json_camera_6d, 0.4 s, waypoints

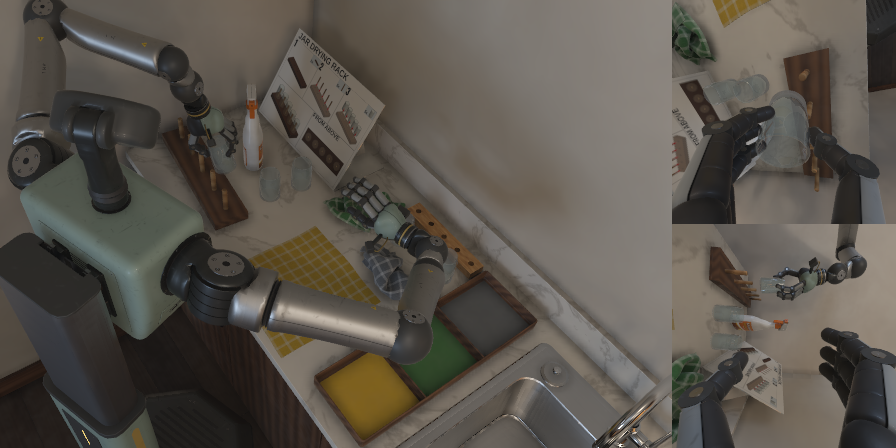R 41 -59 1600, -77 -53 34, -1 -53 -85, 84, tips 0 -52 145, 23 50 146, 0 50 147, -23 49 146. L -305 -197 1706, 17 52 84, -95 30 0, 51, tips 0 35 145, 23 -19 147, 0 -34 147, -23 -28 146. Base. Camera 2320, 8 -64 -76
{"right": {"position": [0.041, -0.059, 1.600], "rotation": [-0.633, 0.662, -0.402, -0.014, -0.528, -0.849], "gripper": 0.084, "thumb": [0.000, -0.052, 0.145], "index": [0.023, 0.050, 0.146], "middle": [0.000, 0.050, 0.147], "ring": [-0.023, 0.049, 0.146]}, "left": {"position": [-0.305, -0.197, 1.706], "rotation": [0.253, 0.797, -0.548, -0.953, 0.304, 0.003], "gripper": 0.051, "thumb": [0.000, 0.035, 0.145], "index": [0.023, -0.019, 0.147], "middle": [0.000, -0.034, 0.147], "ring": [-0.023, -0.028, 0.146]}, "base": [0.000, 0.000, 0.000]}

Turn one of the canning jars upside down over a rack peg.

{"right": {"position": [0.042, -0.059, 1.600], "rotation": [-0.633, 0.662, -0.402, -0.013, -0.528, -0.849], "gripper": 0.084, "thumb": [0.000, -0.051, 0.145], "index": [0.023, 0.050, 0.146], "middle": [0.000, 0.050, 0.147], "ring": [-0.023, 0.050, 0.146]}, "left": {"position": [-0.183, -0.145, 1.659], "rotation": [0.149, 0.631, -0.761, -0.814, 0.516, 0.269], "gripper": 0.036, "thumb": [0.000, 0.022, 0.142], "index": [0.023, -0.012, 0.145], "middle": [0.000, -0.028, 0.146], "ring": [-0.023, -0.019, 0.145]}, "base": [0.000, 0.000, -0.001]}
